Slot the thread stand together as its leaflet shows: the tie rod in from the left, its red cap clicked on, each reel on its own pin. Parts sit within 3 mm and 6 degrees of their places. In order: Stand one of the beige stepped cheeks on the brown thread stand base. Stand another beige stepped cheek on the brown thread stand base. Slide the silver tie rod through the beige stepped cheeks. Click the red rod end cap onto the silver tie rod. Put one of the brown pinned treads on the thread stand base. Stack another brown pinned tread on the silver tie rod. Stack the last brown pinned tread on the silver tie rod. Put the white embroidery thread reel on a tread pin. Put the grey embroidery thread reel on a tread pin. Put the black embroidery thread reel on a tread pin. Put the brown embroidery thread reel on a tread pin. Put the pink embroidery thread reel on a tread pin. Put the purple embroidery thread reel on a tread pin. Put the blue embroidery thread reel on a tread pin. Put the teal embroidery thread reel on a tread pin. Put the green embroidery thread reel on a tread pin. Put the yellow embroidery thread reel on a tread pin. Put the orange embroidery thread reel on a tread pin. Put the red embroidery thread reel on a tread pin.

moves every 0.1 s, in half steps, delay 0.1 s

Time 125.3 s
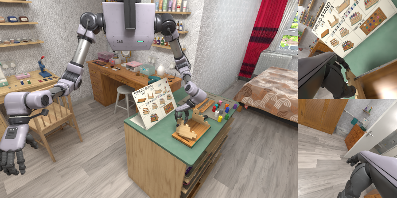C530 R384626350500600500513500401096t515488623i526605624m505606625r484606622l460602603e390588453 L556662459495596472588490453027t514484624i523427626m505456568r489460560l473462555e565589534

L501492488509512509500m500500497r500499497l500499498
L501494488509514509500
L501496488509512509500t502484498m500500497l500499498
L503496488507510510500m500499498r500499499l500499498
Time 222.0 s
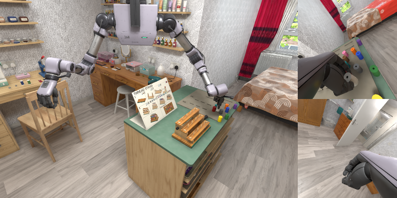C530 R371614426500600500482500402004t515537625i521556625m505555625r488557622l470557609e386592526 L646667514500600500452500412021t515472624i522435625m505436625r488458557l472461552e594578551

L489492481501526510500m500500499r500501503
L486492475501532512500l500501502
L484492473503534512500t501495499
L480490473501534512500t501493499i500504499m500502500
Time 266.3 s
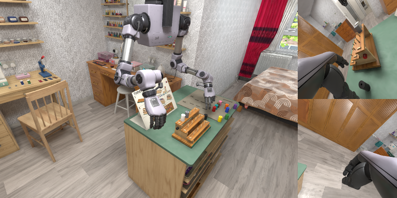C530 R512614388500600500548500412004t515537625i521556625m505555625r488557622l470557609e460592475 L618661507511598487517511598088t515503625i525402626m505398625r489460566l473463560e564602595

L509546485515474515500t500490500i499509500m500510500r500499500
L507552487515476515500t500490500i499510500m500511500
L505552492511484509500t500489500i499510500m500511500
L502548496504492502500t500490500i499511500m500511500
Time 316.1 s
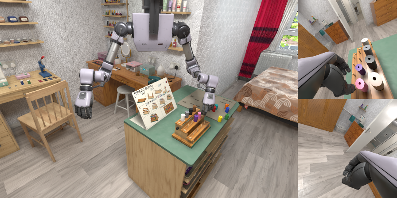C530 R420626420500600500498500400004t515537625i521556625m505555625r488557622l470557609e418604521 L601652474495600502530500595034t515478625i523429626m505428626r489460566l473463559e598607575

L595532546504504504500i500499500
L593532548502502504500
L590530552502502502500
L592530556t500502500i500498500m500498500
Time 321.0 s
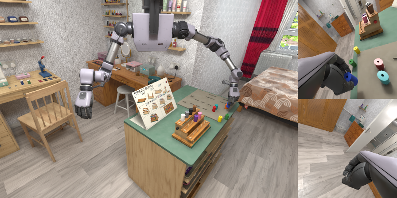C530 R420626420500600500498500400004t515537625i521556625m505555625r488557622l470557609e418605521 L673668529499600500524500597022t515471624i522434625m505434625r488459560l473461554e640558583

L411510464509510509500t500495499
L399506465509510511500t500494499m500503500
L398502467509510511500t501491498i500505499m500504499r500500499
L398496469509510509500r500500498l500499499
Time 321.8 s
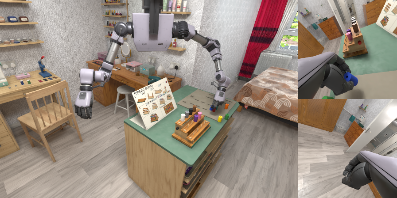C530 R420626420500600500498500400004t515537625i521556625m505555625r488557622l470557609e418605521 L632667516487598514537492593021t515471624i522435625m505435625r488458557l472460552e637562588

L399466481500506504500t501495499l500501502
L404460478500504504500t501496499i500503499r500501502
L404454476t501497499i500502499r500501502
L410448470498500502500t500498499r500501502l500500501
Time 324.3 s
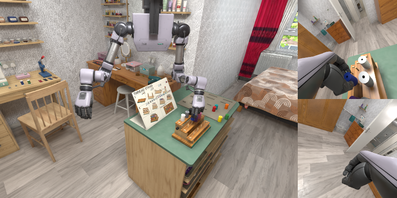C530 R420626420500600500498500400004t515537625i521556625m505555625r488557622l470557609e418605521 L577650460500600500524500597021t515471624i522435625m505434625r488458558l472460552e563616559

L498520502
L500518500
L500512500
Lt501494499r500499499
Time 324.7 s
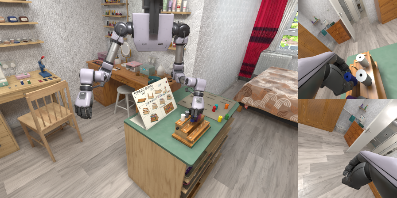C530 R420626420500600500498500400004t515537625i521556625m505555625r488557622l470557609e418605521 L577654460500600499524501597021t515471624i522435625m505434625r488458558l472460552e563616560

Lt501495499i500503499r500499500
Lm500502499r500500501l500500501
L500502500r500501502
L500510500m500502500l500501501
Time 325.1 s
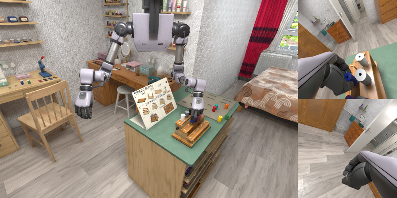C530 R420626420500600500498500400004t515537625i521556625m505555625r488557622l470557609e418605521 L577655460500600499524501597021t515471624i522435625m505434625r488458558l472460552e563616560

L500520500
L500526502
L500524502
L500514500
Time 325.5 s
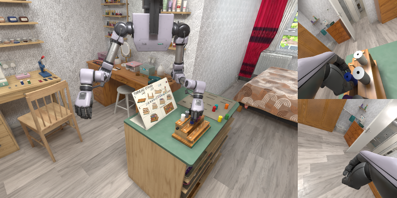C530 R420626420500600500498500400004t515537625i521556625m505555625r488557622l470557609e418605521 L577658460500600499524501597021t515471624i522435625m505434625r488458559l473461553e563616560

L500504500t500496499
Lt500499500i500501500m500501500
Lt500501500i500499500m500499500
hold
Lt500501500i500499500m500499500
Lt500501500i500499500m500498500
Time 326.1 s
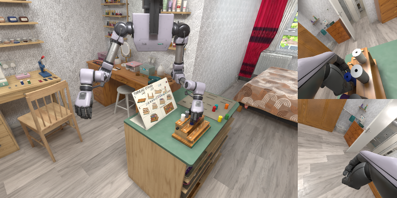C530 R420626420500600500498500400004t515537625i521556625m505555625r488557622l470557609e418605521 L577660460500600499524501597024t515472624i522433625m505433625r488458559l473461553e563616561

Lt500503500i500497500m500496500
Lt500504500i500496500m500496500
Lt500504500r500501503l500501502
Lr500501505l500501504
Lr500501505l500501505
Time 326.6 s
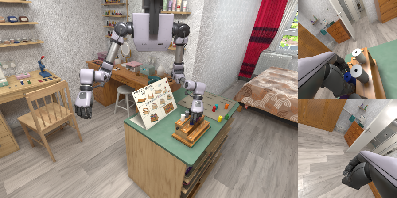C530 R420626420500600500498500400004t515537625i521556625m505555625r488557622l470557609e418605521 L577660460500600499524501597032t515477624i523429625m505429625r489459561l473462555e563616561

hold
Lr500500502l500500502
hold
Lr500500501
L500496500
L502480500
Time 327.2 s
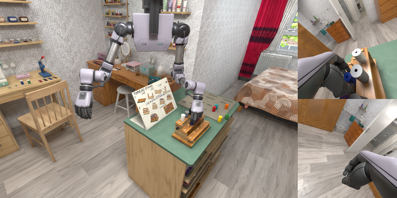C530 R420626420500600500498500400004t515537625i521556625m505555625r488557622l470557609e418605521 L577660460500600499524501597033t515477624i523429625m505429625r489460566l473462559e563616561

L504462500500496500500
L518460501500486500500
L532470506500476502500
L547482521500470502500
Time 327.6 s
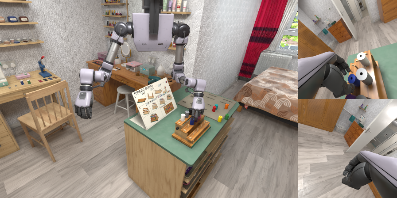C530 R420626420500600500498500400004t515537625i521556625m505555625r488557622l470557609e418604521 L579654460500600499519501598033t515477624i523429625m505429625r489460566l473462559e563616561

L556488532500466500500
L561494544502464500500
L564500554502464500500
L566506564502462498500
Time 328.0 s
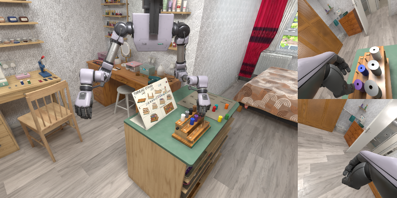C530 R420626420500600500498500400004t515537625i521556625m505555625r488557622l470557609e418604521 L590651467499600499494501600033t515477624i523429625m505429625r489460566l473462559e571615568

L567510568502464498500
L567516570502464498500
L571520573504464498500t500502500i500498500m500498500
L567522574504464498500
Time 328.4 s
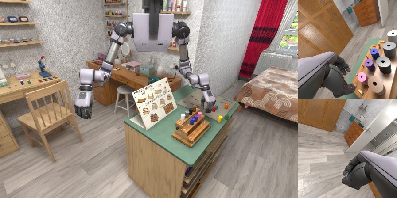C530 R420626420500600500498500400004t515537625i521556625m505555625r488557622l470557609e418604521 L605653481500600501467500594033t515477624i523429625m505429625r489460566l473462559e584610584

L567524576502464498500
L567526578502464498500t500502500i500499500
L567526576502464498500
L565526576502466498500
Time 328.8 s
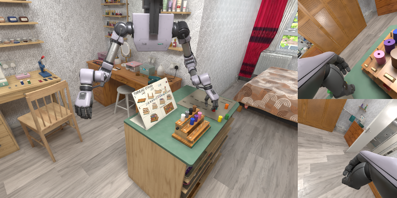C530 R420626420500600500498500400004t515537625i521556625m505555625r488557622l470557609e418604521 L620658498501600503443498582037t515479624i523427625m505427625r489460566l473462559e597599598

L565526580502466498500
L565524580502464498500
L565524578500464500500
L563522580500464500500
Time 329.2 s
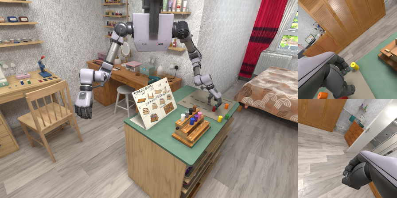C530 R420626420500600500498500400004t515537625i521556625m505555625r488557622l470557609e418604521 L635663515501600504423498564038t515480624i523427625m505427625r489460566l473462559e609586606

L563520580500464498500
L557518574498464498500
L553516569496464498500
L542514553496468498500
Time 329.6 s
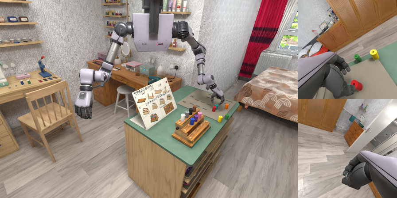C530 R420626420500600500498500400004t515537625i521556625m505555625r488557622l470557609e418604521 L648668532500600503409499541038t515480624i523427625m505427625r489460566l473462559e618574609

L531516540496474500500
L513526521498484500500
L505534508
L498524500
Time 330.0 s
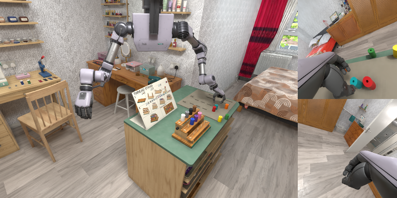C530 R420626420500600500498500400004t515537625i521556625m505555625r488557622l470557609e418604521 L656672541500600500403500523038t515480624i523427625m505427625r489460566l473462559e618574610

hold
hold
hold
L500514500
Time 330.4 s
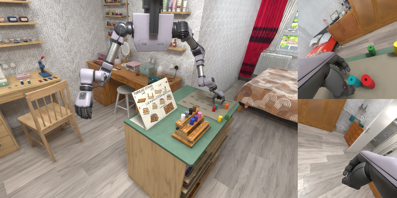C530 R420626420500600500498500400004t515537625i521556625m505555625r488557622l470557609e418605521 L655675541500600500403500522038t515480624i523427625m505427625r489460566l473462559e614577610

L500526500
L498528500
L500522500
L500514500498500500500
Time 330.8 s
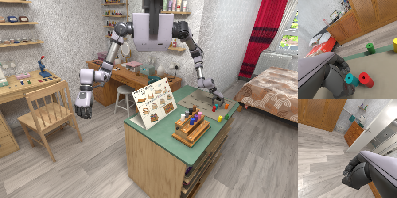C530 R420626420500600500498500400004t515537625i521556625m505555625r488557622l470557609e418605521 L655679541500600501403500522038t515480624i523427625m505427625r489460566l473462559e611582609

hold
hold
hold
Lt500496500i500503500m500504500
Lt500495500i500504500m500505500
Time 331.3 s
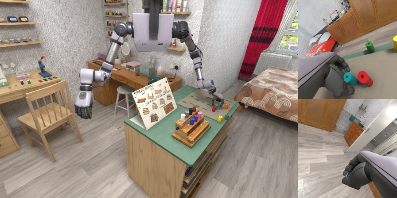C530 R420626420500600500498500400004t515537625i521556625m505555625r488557622l470557609e418605521 L655681541500600500403500522038t515480624i523427625m505427625r489460566l473462559e609583609

Lt500495500i500504500m500505500
Lt500496500i500504500m500505500
Lt500496500i500504500
Lt500499500i500501500m500501500
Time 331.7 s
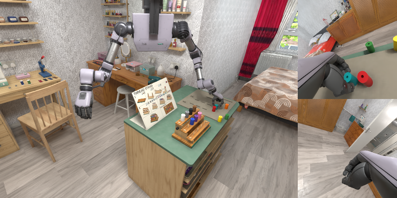C530 R420626420500600500498500400004t515537625i521556625m505555625r488557622l470557609e418605521 L655681541500600500403500522028t515475624i522431625m505433625r489460566l473462559e609583609

Lt501495499i500502500m500503499r500500499l500500499
Lt501490498i500505499m500506498r500500497l500500497
L500494500
L500484500t500494499m500504499r500500497l500500498
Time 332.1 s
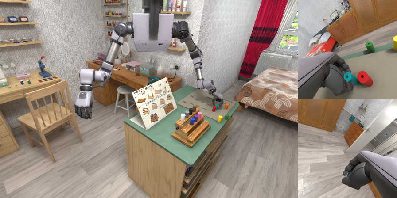C530 R420626420500600500498500400004t515537625i521556625m505555625r488557622l470557609e418605521 L655681541500600500403500522022t515471624i522434625m505435625r489460565l473462558e609583609

L500468502i500503499r500500497l500500498
L502452502l500500498
L502450500t500495499i500502500m500503499r500500497l500500498
L500454500502500500500r500499498l500499498
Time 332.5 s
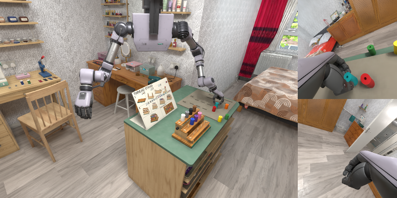C530 R420626420500600500498500400004t515537625i521556625m505555625r488557622l470557609e418604521 L655674541500600500403500522021t515472624i522435625m505436625r489460561l473462555e615576610

L498470500t501496499l500499499
L500486498t501497499i500501499m500502499l500499500
Lr500500501
Lt500498500m500501500r500500502l500500501
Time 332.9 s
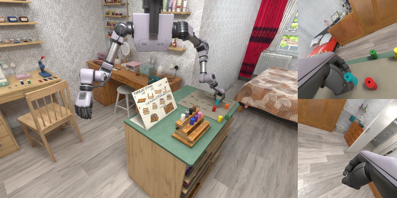C530 R420626420500600500498500400004t515537625i521556625m505555625r488557622l470557609e418604521 L655667541500600500403500522022t515472624i522435625m505436625r488459559l473461553e622567609

Lt500495499i500502500m500503499l500500501
L493496490500504500500t500490498i500504500m500505499r500500499
L484486473502512500500m500505498r500499498l500499498
L471476450504522500500i500504499r500499497
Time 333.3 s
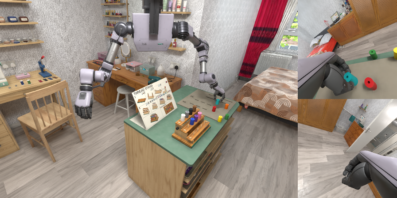C530 R420626420500600500498500400004t515537625i521556625m505555625r488557622l470557609e418605521 L655667540500600500403500523021t515471624i522434625m505436625r488459560l473461554e622567609

L455466429504530500500t501494499i500503499m500504499
L445464419502536500500t501496499i500502499m500503499
L438466418502538500500t501497499r500500501l500500501
L437468422502536500500t500498499i500501500m500502499r500501503l500501502
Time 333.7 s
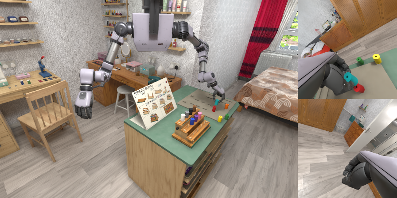C530 R420626420500600500498500400004t515537625i521556625m505555625r488557622l470557609e418605521 L646661526501600503410500543021t515472624i522435625m505436625r488458557l472460552e622571607

L435468422500538502500r500501503l500501503
L433470424500538502500t500495499r500501503
L435470426500538502500t500493499i500502499m500503499r500500501
L431472428500538502500i500503499r500500499l500500499
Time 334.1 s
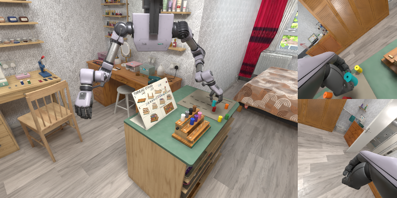C530 R420626420500600500498500400004t515537625i521556625m505555625r488557622l470557609e418605521 L632654510502600504425499567022t515472624i522434625m505436625r488459561l473461555e613583604

L435472432498536502500r500499498
L431474430498538502500t501495499
L433476430498538502500i500502500
L433480432498536502500t500496499
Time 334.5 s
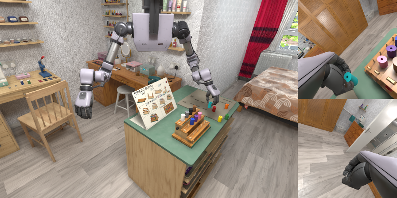C530 R420626420500600500498500400004t515537625i521556625m505555625r488557622l470557609e418605521 L617648495501600503447498585021t515472624i522435625m505436625r488458559l473461554e600598596

L434482434498538502500t500497499m500502499r500501501
L429486433498538502500i500501500m500502500l500500501
L429490433498538502500t500498500r500501502
L430494435498536502500r500500502l500500502
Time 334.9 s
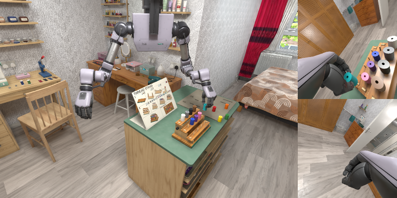C530 R420626420500600500498500400004t515537625i521556625m505555625r488557622l470557609e418605521 L602644480500600501473499596022t515472624i522434625m505436625r488459560l473461554e584610582

L430496435498538502500r500500502
L430498435498538502500m500501499
L432500438498536502500t500498499r500500501l500501501
L434504444500536500500r500500501
